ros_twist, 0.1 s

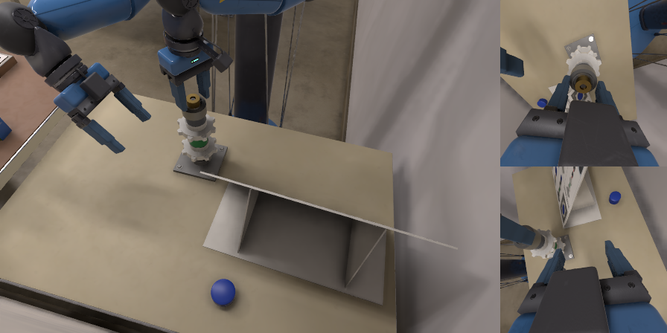R 517 -242 238, 21 62 -75, 95 -32 0, 79. L 410 -137 236, 0 0 -100, -72 69 0, 50. Base. Camera 886 -16 689, -56 2 -83, -5 100 6

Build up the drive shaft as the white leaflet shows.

right_twist: {linear: {x: 0.000, y: 0.000, z: 0.000}, angular: {x: 0.00, y: 0.00, z: 0.00}}
right_gripper: {position: 0.079}
left_twist: {linear: {x: 0.002, y: 0.000, z: 0.019}, angular: {x: 0.00, y: 0.00, z: 1.40}}
left_gripper: {position: 0.050}
cmd_vel: {linear: {x: 0.000, y: 0.000}, angular: {z: 0.00}}
